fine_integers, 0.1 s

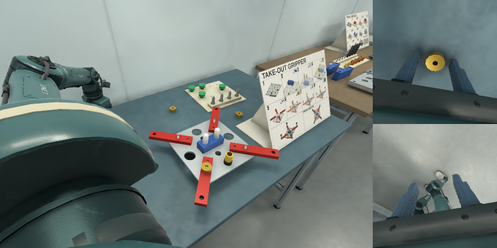R 310 -421 167, 0 0 -100, -68 -73 0, 60. L 209 776 19, 0 0 -100, 36 -93 0, 52. Base. Head 50 40. Camera 84 65 523, 49 59 -64, 76 -64 0
30955,-42064,16703,29246,-11443,62,6037,20901,77626,1876,30849,5783,14,5234,0,0,0,8710,6986

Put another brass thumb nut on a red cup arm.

30946,-42081,16695,29244,-11446,62,6037,20868,77629,1503,30858,5793,19,5234,18,3,0,8706,6985
